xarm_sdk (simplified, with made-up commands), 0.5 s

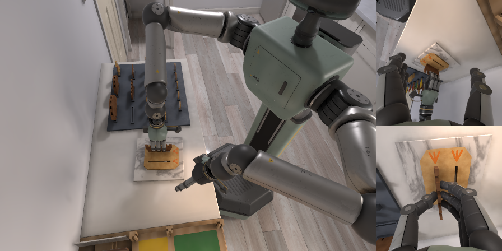R 529 -142 81, 3 6 -100, 49 87 7, 1, tips 0 -11 144, 23 8 146, 0 8 146, -23 8 146. L 504 85 184, 10 -41 -90, 97 24 0, 126, tips 0 76 145, 23 -74 147, 0 -74 147, -23 -74 147. Base. Camera 725 344 954, -34 -48 -81, -84 53 4
right.set_servo_cartesian([528.9, -142.2, 80.9, 176.1, 0.1, 150.8])
right.set_gripper_position(5)
right.move_thumb(0.0, -10.7, 143.9)
right.move_index(23.0, 7.9, 146.1)
right.move_middle(0.0, 7.8, 146.0)
right.move_ring(-23.0, 7.6, 146.3)
left.set_servo_cartesian([503.5, 85.5, 183.6, -179.9, 25.2, 104.0])
left.set_gripper_position(850)
left.move_thumb(0.0, 75.7, 144.9)
left.move_index(23.0, -74.1, 146.5)
left.move_middle(0.0, -74.1, 146.5)
left.move_ring(-23.0, -74.1, 146.5)
base.move(0.0, 0.0, 0.0)

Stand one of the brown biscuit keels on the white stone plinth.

right.set_servo_cartesian([527.7, -142.6, 82.7, 173.4, 0.0, 151.3])
right.set_gripper_position(0)
right.move_thumb(0.0, 1.9, 137.8)
right.move_index(23.0, 0.2, 143.1)
right.move_middle(0.0, 0.2, 143.1)
right.move_ring(-23.0, -1.2, 142.4)
left.set_servo_cartesian([503.1, 84.9, 183.9, -180.0, 25.2, 103.9])
base.move(0.0, 0.1, 0.0)
